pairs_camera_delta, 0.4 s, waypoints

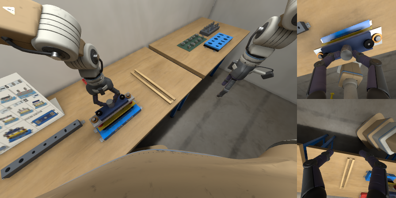R 346 -49 466, 0 55 83, -59 67 -45, 68, tips 0 -43 146, 0 42 147. L -183 15 468, 0 56 83, 89 -38 25, 25, tips 0 21 145, 0 -20 145. Base. Head -9 56. Camera 597, 0 -55 -83

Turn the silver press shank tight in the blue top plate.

R: position x=+0 y=+0 z=+0 rotation rx=+0.0 ry=+0.1 rz=-0.1 grip=-1 thumb thumb_x=+0 thumb_y=-1 thumb_z=+0 index index_x=+0 index_y=+0 index_z=+0 | L: position x=+0 y=+0 z=+0 rotation rx=+0.0 ry=+0.5 rz=+0.8 grip=+5 thumb thumb_x=+0 thumb_y=+4 thumb_z=+0 index index_x=+0 index_y=-3 index_z=+0 | base forward=+0 left=+0 turn_left=+0.0
